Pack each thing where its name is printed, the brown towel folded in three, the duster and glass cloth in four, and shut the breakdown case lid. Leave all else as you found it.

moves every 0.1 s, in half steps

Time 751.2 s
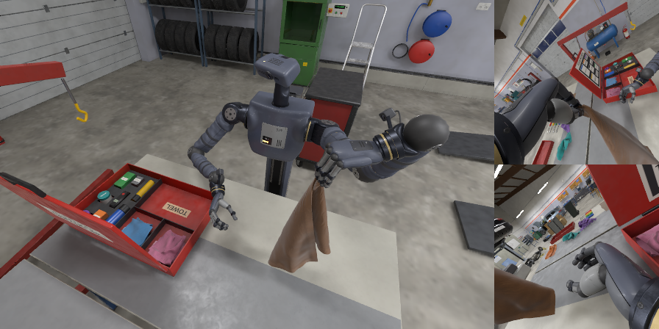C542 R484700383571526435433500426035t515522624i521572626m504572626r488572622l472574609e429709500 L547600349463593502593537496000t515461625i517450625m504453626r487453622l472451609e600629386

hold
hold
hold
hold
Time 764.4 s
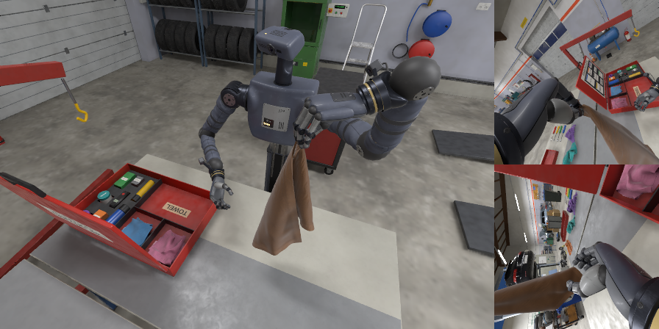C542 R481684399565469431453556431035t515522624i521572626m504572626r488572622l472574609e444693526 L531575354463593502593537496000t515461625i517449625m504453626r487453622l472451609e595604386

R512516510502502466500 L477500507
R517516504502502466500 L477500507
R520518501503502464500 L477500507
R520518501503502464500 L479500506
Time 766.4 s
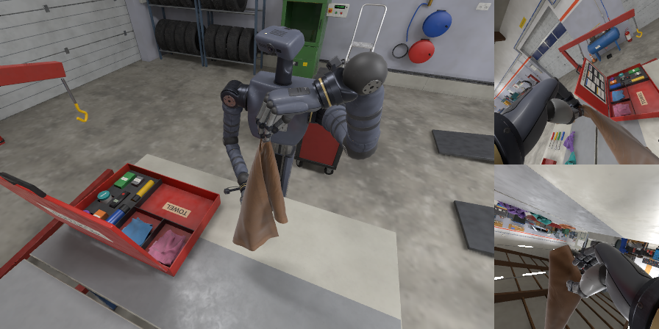C542 R499700397489437423539569438035t515522624i521572626m504572626r488572622l472574609e476704525 L512575359463593502593537496000t515461625i517449625m504453626r487453622l472451609e585603386

R519514474503500474500e498506465 L486500504
R519514477503502474500e498504465 L485500503
R519514477503502474500e496504463 L486498504
R519514477503502474500e496504461 L489498504
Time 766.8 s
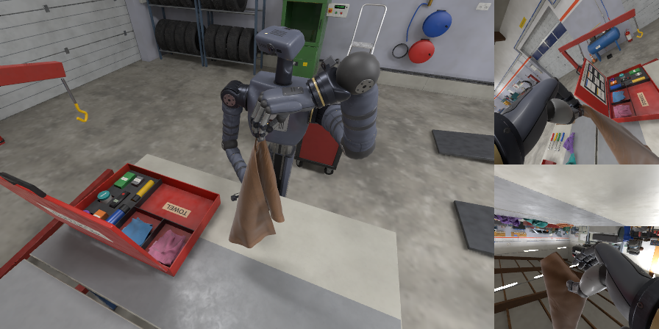C542 R504704391474443422552559439035t515522624i521572626m504572626r488572622l472574609e476705517 L508575360463593502593537496000t515461625i517449625m504453626r487453622l472451609e583603386

R518512478502500476500e495502462 L492500504
R515510481501500480500e492500468 L495500503
R508508486501500486500e492500475
R506504492502500491500e493500484 L499498502
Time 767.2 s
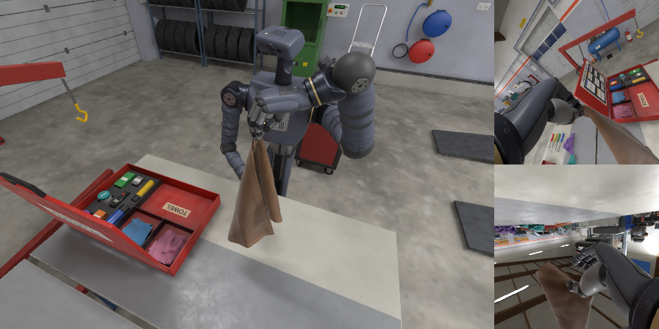C542 R506706387465448422560551439035t515522624i521572626m504572626r488572622l472574609e474705510 L507575361463593502593537496000t515461625i517449625m504453626r487453622l472451609e582603386

L499498502
R500500500
hold
hold
R500500500
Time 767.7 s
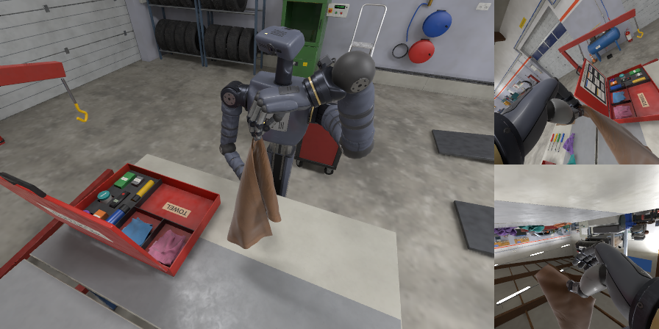C542 R506706387465449422561551439035t515522624i521572626m504572626r488572622l472574609e474705509 L507575361463593502593537496000t515461625i517449625m504453626r487453622l472451609e582603386

hold
hold
hold
hold
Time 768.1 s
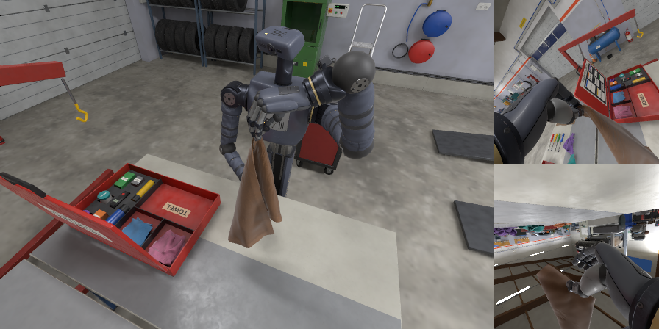C542 R506706387465449422561551439035t515522624i521572626m504572626r488572622l472574609e474705509 L507575361463593502593537496000t515461625i517449625m504453626r487453622l472451609e582603386

hold
hold
hold
hold
hold
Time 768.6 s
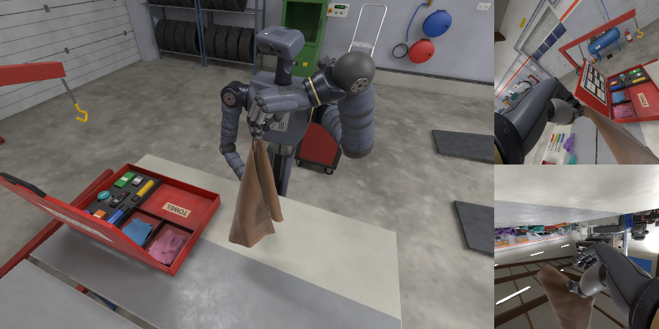C542 R506706387465449422561551439035t515522624i521572626m504572626r488572622l472574609e474705509 L507575361463593502593537496000t515461625i517449625m504453626r487453622l472451609e582603386

hold
hold
hold
hold
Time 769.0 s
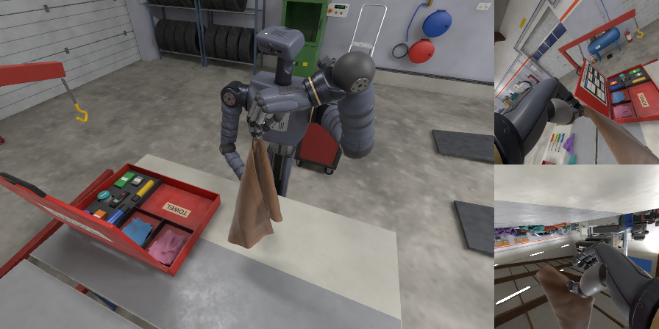C542 R506706387465449422561551439035t515522624i521572626m504572626r488572622l472574609e474705509 L507575361463593502593537496000t515461625i517449625m504453626r487453622l472451609e582603386

hold
hold
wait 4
R494500495
R489500488e484496485
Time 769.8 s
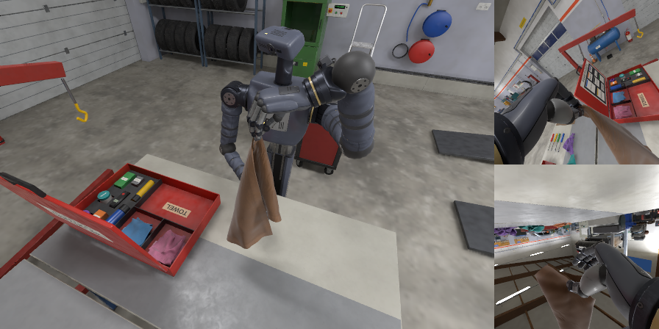C542 R506706386465449422561551439035t515522624i521572626m504572626r488572622l472574609e473705508 L507575361463593502593537496000t515461625i517449625m504453626r487453622l472451609e582603386

R484500485e476494478
R483500483e478496480
R483500483e484496482
R483500483e488496483
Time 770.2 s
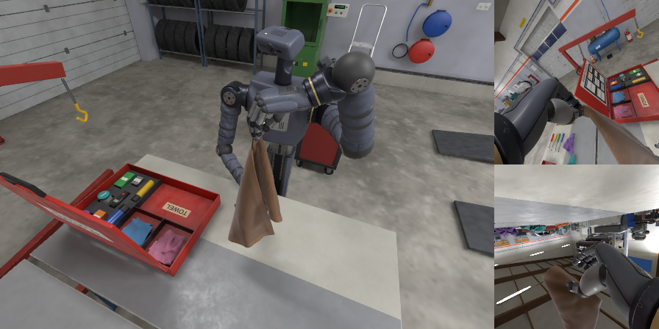C542 R502707383465449422561551439035t515522624i521572626m504572626r488572622l472574609e469704504 L507575361463593502593537496000t515461625i517449625m504453626r487453622l472451609e582603386

R484500482
R485502483
R486500486
R484498487
